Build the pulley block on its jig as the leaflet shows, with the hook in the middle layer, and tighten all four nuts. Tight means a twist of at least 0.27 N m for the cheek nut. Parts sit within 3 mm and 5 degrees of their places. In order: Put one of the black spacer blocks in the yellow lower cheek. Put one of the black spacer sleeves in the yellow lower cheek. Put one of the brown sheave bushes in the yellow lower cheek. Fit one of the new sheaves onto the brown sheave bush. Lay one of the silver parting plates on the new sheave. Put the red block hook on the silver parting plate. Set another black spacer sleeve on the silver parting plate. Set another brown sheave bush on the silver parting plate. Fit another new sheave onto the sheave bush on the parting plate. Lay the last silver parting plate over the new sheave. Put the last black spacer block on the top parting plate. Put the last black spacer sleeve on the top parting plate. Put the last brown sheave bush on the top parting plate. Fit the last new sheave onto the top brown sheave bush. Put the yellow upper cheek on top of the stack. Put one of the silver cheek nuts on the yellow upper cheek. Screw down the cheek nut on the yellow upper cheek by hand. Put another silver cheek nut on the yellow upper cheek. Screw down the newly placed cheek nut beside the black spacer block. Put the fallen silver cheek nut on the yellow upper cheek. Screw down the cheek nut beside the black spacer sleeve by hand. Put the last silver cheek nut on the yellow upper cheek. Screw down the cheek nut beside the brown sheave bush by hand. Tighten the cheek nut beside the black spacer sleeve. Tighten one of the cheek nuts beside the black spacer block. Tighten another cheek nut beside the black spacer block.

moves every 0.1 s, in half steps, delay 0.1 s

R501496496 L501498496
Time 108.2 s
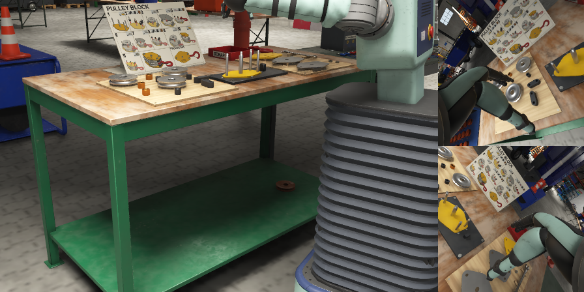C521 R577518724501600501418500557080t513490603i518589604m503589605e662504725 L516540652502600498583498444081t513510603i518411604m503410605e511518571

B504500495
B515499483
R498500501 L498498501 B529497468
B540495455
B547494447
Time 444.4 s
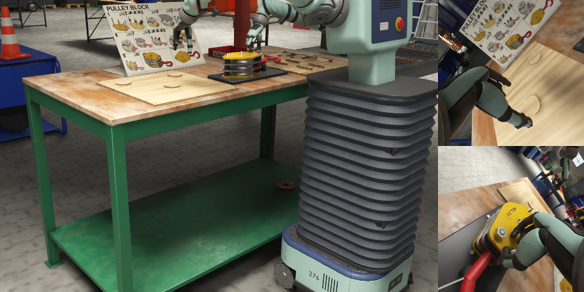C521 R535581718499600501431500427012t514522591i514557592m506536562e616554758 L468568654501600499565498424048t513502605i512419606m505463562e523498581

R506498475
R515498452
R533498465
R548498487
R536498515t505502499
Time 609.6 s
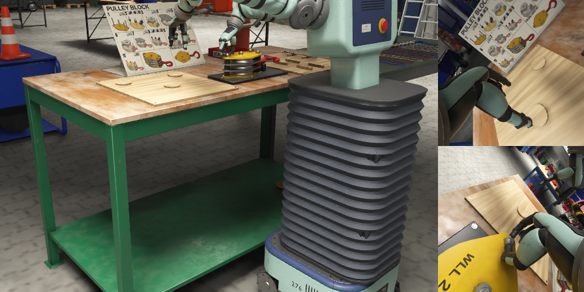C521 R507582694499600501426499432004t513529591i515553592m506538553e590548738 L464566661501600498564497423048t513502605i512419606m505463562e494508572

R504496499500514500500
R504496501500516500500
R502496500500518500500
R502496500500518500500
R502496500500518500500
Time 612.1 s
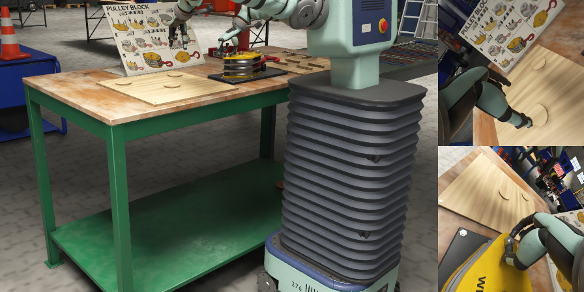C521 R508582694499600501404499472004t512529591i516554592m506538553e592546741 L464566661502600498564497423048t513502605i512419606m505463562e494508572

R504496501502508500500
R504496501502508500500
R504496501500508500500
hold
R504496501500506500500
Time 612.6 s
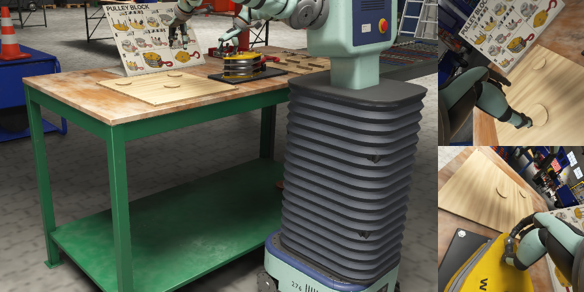C521 R508581694499600502403499477004t512529591i516554592m506538553e592545741 L464566661502600498564497423048t513502605i512419606m505463562e494508572

R504496501500508500500
R504496501500510500500
R504496501500508500500
R504496501500508500500
R504496501500500500500
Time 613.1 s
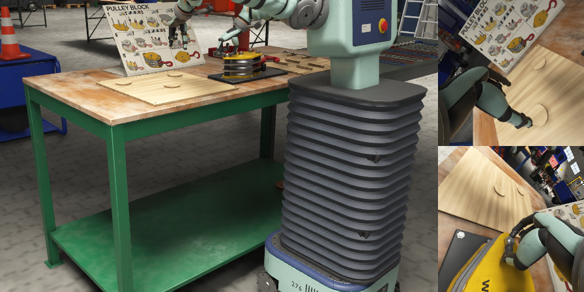C521 R508581694499600501402499482004t512529591i516554592m506538553e591545741 L464566661502600498564497423048t513502605i512419606m505463562e494508572

Rt510528474i507472477
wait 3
Rt510527478i506474480
Rt505514492i502486493
Rt500499500i500499500
Ri500501500
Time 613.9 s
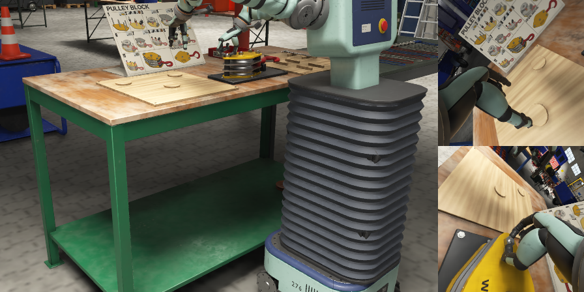C521 R508581694499600501402499480004t512529591i515554592m506538553e591545741 L464566661502600498564497423048t513502605i512419606m505463562e494508572

Rt500498500i500502500
Rt500498500i500503500
R502498499t500495500i499504500
Rt501491500i499506499m500499504
Ri499504499m500500505
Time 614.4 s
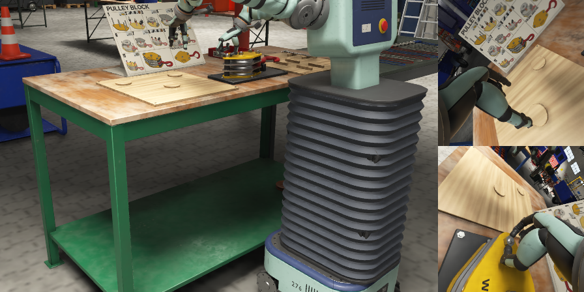C521 R508581694499600501402499482012t512523591i515558592m506538553e591545741 L464566661502600498564497423048t513502605i512419606m505463562e494508572

Rt501496499m500500505
Rt501499499i499500500m500500505
R504494501m500499504
R504492501i500499500m500499504
R504490499
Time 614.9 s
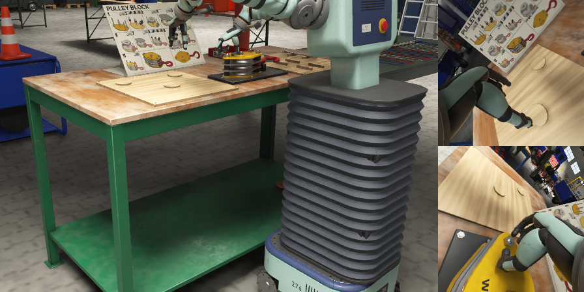C521 R508581694499600501402499482017t514519590i514560592m506537561e591545741 L464566661502600498564497423048t513502605i512419606m505463562e494508572

R504486499
R506476501500492500500
R511468505500480500500
R522472511500470502500
R534482520500466500500
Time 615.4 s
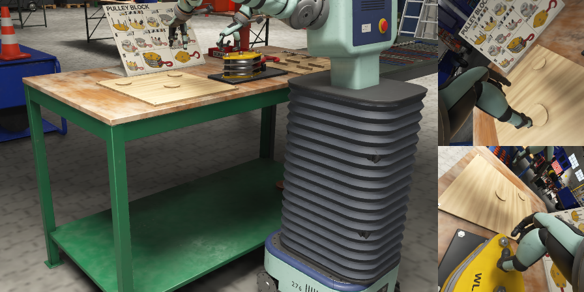C521 R510576696498600502405499468016t514519590i514560591m506537562e593542744 L464566661502600498564497423048t513502605i512419606m505463562e494508572

R538490523500466500500
R538494521498466500500
R534498520498464500500
R532498522500464500500
R532498520500466498500
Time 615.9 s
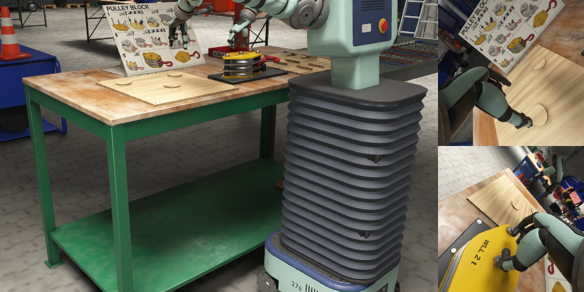C521 R519575702497600501421498439016t514519590i514560591m506537562e601545750 L464566661502600498564497423048t513502605i512419606m505463562e494508572

R532498520500466498500
R532498520500464498500
R534498520500464500500
R535498518500466500500
R535496518500466498500
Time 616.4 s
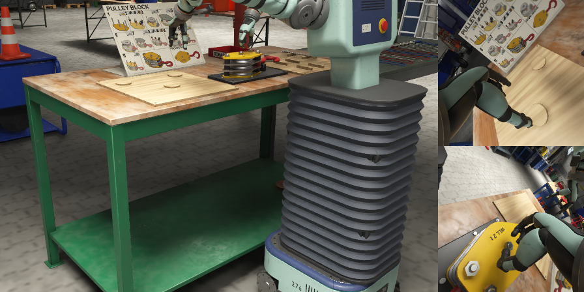C521 R527575707497600500443499418016t514519590i514560591m506537562e605546752 L464566661502600498564497423048t513502605i512419606m505463562e494508572

R536498521500466498500
R538500523500466500500
R536506521500464500500
R534512520500464498500
R523522514500470498500
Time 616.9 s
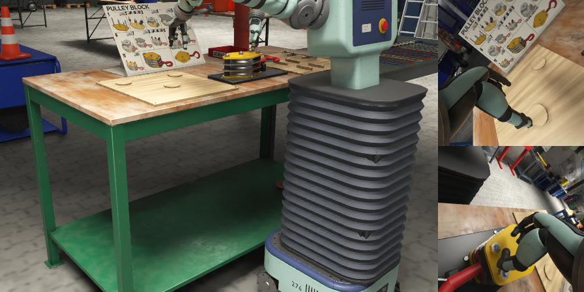C521 R536576712497600500474499404016t514519590i514560591m506537562e609547754 L464566661501600498564497423048t513502605i512419606m505463562e494508572

R511530507500476498500
R504524501500486498500
hold
hold
R504496501502500500500
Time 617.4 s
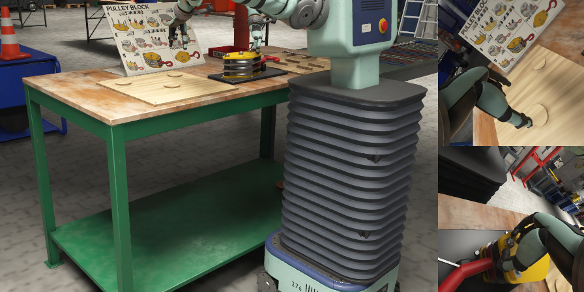C521 R538582713499600499488499401016t514519590i514560591m506537562e608549753 L464566661502600498564497423048t513502605i512419606m505463562e494508572

hold
hold
R502498500500494500500t500501500i500499500
R502496500500488502500t501505500i501495500
hold
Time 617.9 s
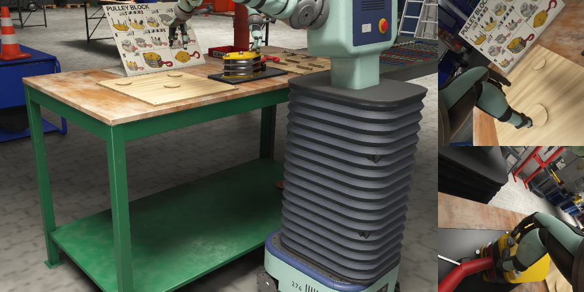C521 R538582714498600500493500400015t514520590i514558591m506537562e607548752 L464566661502600498564497423048t513502605i512419606m505463562e494508572

R502496500500498500500i501495500
Ri500495500
Rt500501500i500495500
Rt500502500i500495500
Rt500503500i500501500
Rt500502500
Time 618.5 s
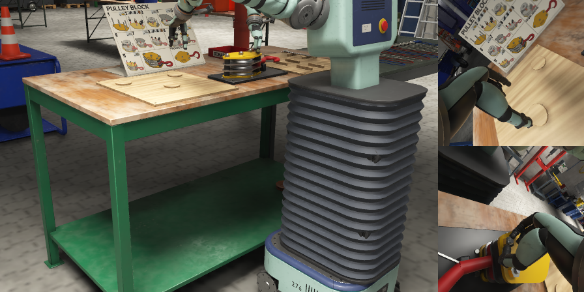C521 R538581714498600500494500400007t514525591i515552592m506537562e607548752 L464566661501600498564497423048t513502605i512419606m505463562e494508572

Rt501510495i502488493m500500499
Rt503521487i505478484m500500497
Rt504527480i507473477
Ri507473477m500500497
R504498499t504528480m500500497
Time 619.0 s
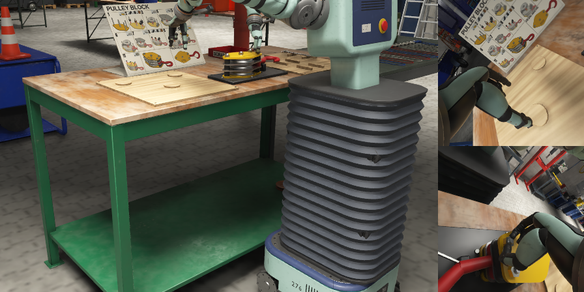C521 R538581714498600500494500400005t515527590i515552591m506537559e607548752 L464566661502600498564497423048t513502605i512419606m505463562e494508572

R504498499500502500500i507472476
R504498499500512500500t504527479m500500497
R504500499500522500500
R502500499500528500500
R502498499500530500500m500500498
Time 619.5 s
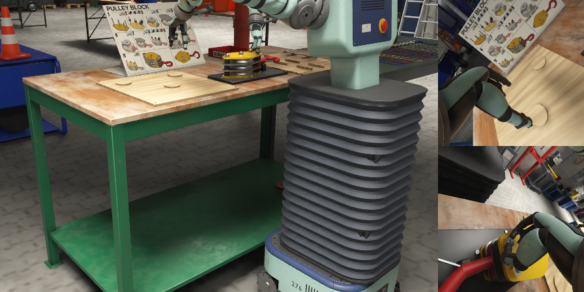C521 R538581714499600500483500402004t514527591i515552592m506537556e609549753 L464566661501600498564497423048t513502605i512419606m505463562e494507572

R502498499500528500500
R502498499500526502500
R502498499500522502500t506527478m500501499
R502498499500514500500
R502498499500510500500
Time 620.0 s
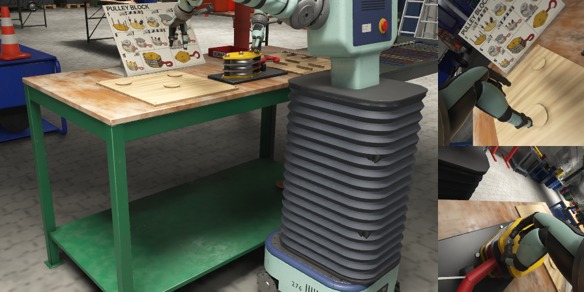C521 R538581714498600500460500408004t513528591i515552592m506537553e614550755 L464566661501600498564497423048t513502605i512419606m505463562e494508572

R502498499500510500500
R502498499500510500500
R502498499500500500500
hold
hold
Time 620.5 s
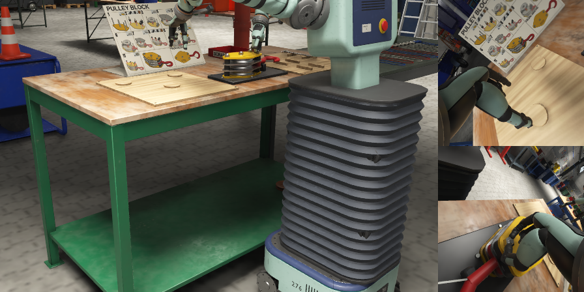C521 R538581714498600500457499410005t513528591i515552592m506538553e615550756 L464566661501600498564497423048t513502605i512419606m505463562e494508572

hold
hold
R502498499500506500500
R502498499500514500500
R502498499500516500500
R502498499500516500500
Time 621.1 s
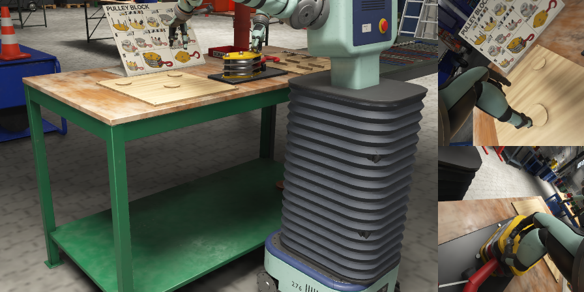C521 R538581714498600500450499413005t512528591i515552592m506538553e616550756 L464566661501600498564497423048t513502605i512419606m505463562e494508572

R502498499500518500500
R502498499500518500500
R500498498500518500500
R500498498502518500500
R500498498501518502500t508527478m500500499
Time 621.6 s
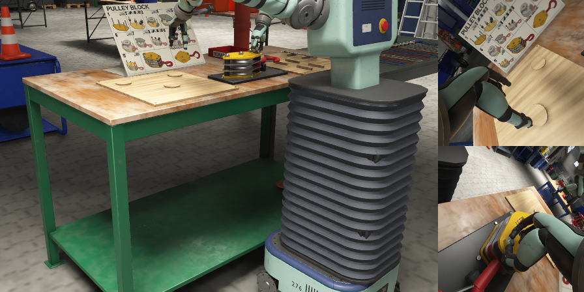C521 R538581714499600501437500422005t512527591i515552592m506538553e619550757 L464566661501600498564497423048t513502605i512419606m505463562e494508572

R500498498500518502500
R500498500500518500500
R500498500500516500500
R500498500500512500500
R500498500500510500500
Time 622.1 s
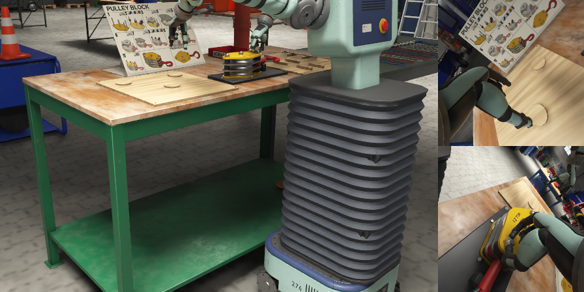C521 R539581714498600501427499431005t511527591i516552592m506538552e620550758 L464566661501600498564497423048t513502605i512419606m505463562e494508572

R500498500500508500500
R500498500500508500500t510527477i507472476
R500498500500506500500
R500498500500506500500
R500496500500508500500
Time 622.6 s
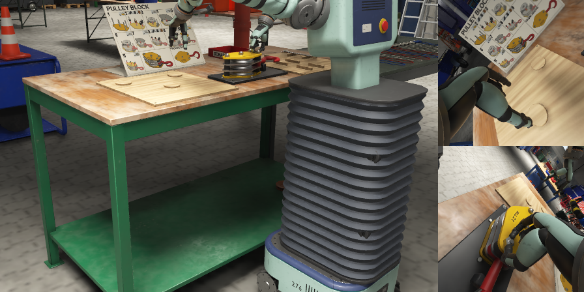C521 R539581714498600501424499435005t513527591i515552592m506538552e621550758 L464566661501600498564497423048t513502605i512419606m505463562e494508572

R502496500500508500500
R502496500500508500500
R502496500500508500500
R502496500502508500500
R502496500502508500500
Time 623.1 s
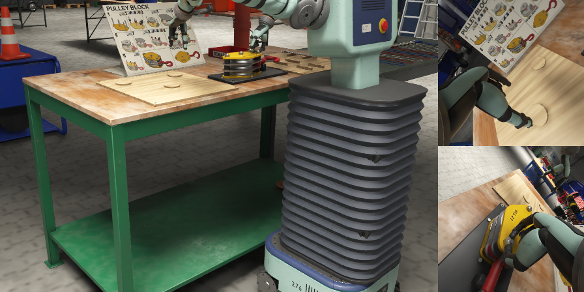C521 R539581714498600501420499439005t513527591i515552592m506538552e622550758 L464566661501600498564497423048t513502605i512419606m505463562e494508572

R502496500500508500500
R502496500500508500500
R502496500500508500500
R500496500500508500500
R502498500500498500500
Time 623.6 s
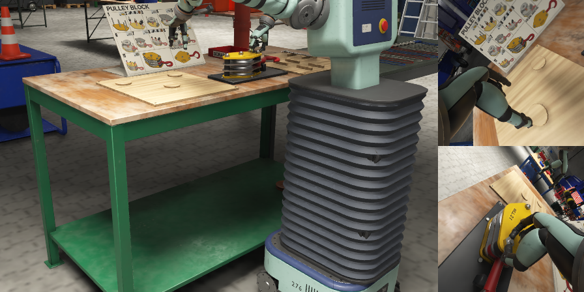C521 R539581714498600501417499444005t513527591i515552592m506538552e622550759 L464566661501600498564497423048t513502605i512419606m505463562e494508572

hold
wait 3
Rt506520488i504479487
Rt502505498i501494498
Rt500499500i500501500
Rt500498500i500502500
